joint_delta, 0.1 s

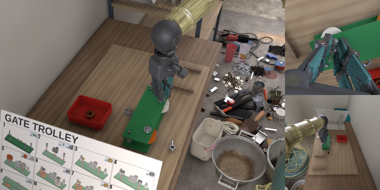R joints 123 29 68 115 -65 -75 -79, 611 2 106, 0 0 -100, 42 91 0, 15. Torso joints 413. Camera 287 699 875, 35 -61 -72, -86 -50 1

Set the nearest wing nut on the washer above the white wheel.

R498499495503496507510485
